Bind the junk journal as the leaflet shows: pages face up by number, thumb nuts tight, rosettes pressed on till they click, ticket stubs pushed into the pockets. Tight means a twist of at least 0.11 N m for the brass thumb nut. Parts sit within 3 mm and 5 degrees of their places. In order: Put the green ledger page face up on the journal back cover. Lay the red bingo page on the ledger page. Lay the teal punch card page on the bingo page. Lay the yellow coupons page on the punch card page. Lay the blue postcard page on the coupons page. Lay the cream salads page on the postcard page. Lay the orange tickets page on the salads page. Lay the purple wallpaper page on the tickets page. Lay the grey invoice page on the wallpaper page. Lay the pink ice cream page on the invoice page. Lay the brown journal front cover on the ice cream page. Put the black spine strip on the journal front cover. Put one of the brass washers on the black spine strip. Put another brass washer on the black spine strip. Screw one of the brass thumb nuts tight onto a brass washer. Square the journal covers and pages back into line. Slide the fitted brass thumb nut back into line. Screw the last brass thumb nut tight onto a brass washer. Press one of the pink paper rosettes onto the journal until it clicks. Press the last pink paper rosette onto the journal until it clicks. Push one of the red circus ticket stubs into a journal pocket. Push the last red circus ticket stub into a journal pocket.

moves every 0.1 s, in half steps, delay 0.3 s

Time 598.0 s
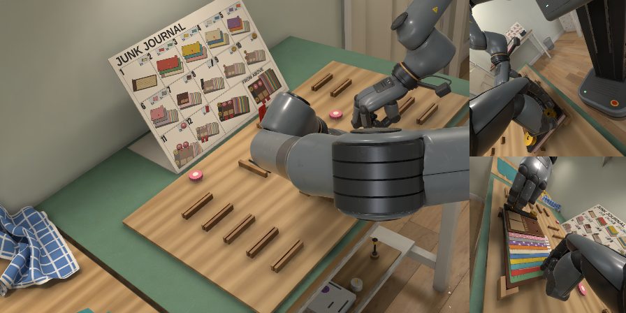C537 R551684494484599497402484490000t523542581i524549624m506543575r487540567e636583540 L530676452498600499410498457019t518472624i525437624m506435625r487458557e524598366

L498500501500562500500
L498500501500562500500e496496554
L498500501500562500500
L499500503499562503500
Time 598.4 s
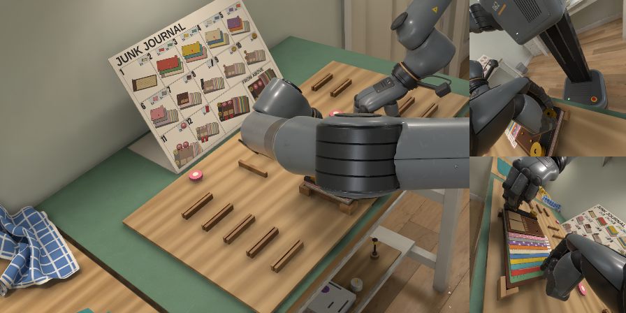C537 R551684494484599497402484490000t523542581i524549624m506543575r487540567e636583540 L530676452498600500400498503019t518472624i525437624m506435625r486457556e522599378

L499500503499562503500
L499500503500564500500
L499500503500564500500t501480494
L501500502501562502500
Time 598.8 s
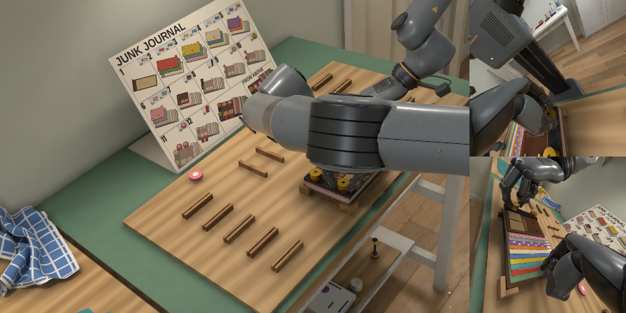C537 R551684494484599497402484490000t523542581i524549624m506543575r487540567e636583540 L530676452498600501412498548019t518472624i525437624m506435625r486457556e522599388

L501502502501562502500e508484533
L501502502498564501500
L501502502498564501500
L501500502501562502500
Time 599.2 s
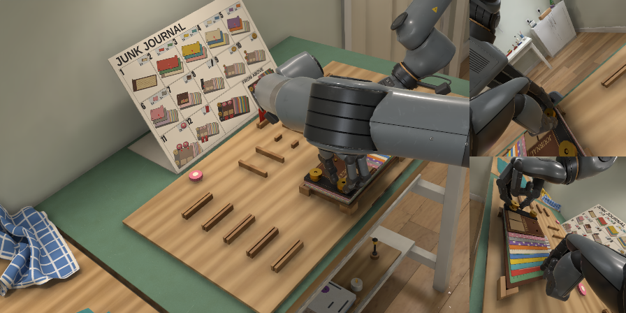C537 R551684494484599497402484490000t523542581i524549624m506543575r487540567e636583540 L531676452499600502444497583019t518472624i525437624m506435625r486457556e523597396

L501500502501562502500
L503500501500564500500
L503500501500564500500
L503500501500562500500m500510496
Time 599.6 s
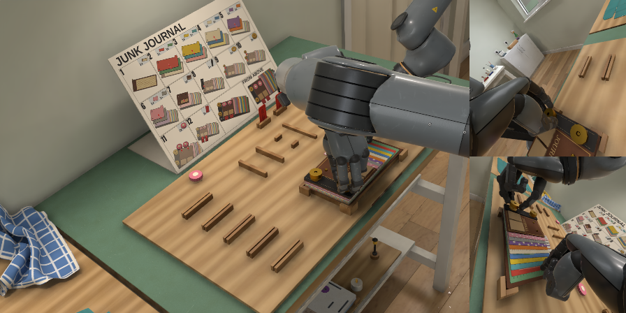C537 R551684494484599497402484490000t523542581i524549624m506543575r487540567e636583540 L531676451499600502488498599019t518472624i525437624m506435625r486457556e525594400

L503500501500562500500e509474496
L503500501501564502500
L503500501503564501500
L502500499502564499500t500481494
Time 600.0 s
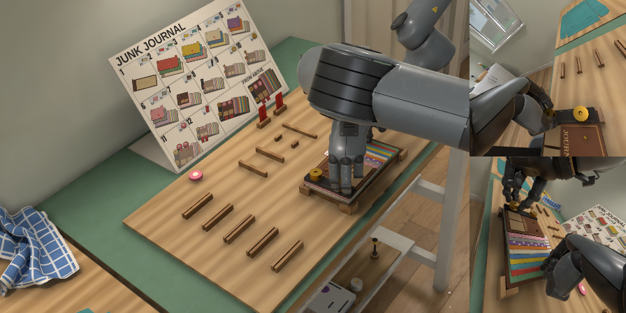C537 R551684494484599497402484490000t523542581i524549624m506543575r487540567e636583540 L531676451501600502535498594019t518472624i525437624m506435625r486457556e526589400

L502500499500564500500
L502500499500562500500
L502500499500562500500
Ri500499499 L503502498502564499500e504478461
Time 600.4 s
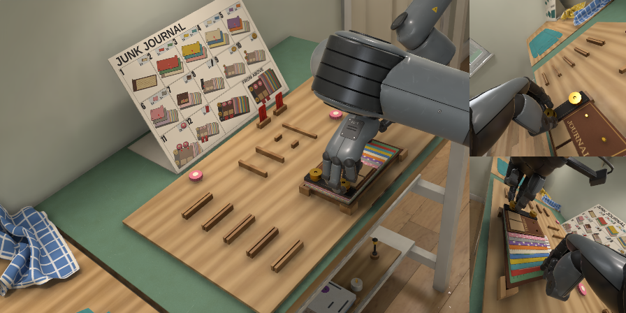C537 R551684494484599497402484490000t523542581i524549624m506543575r487540567e636583540 L530676451501600502575498567019t518472624i525437624m506435625r486457556e527585396

Ri500500499 L503502498502564499500
L502502496500562500500
L502502496500562500500
L501502497502564499500
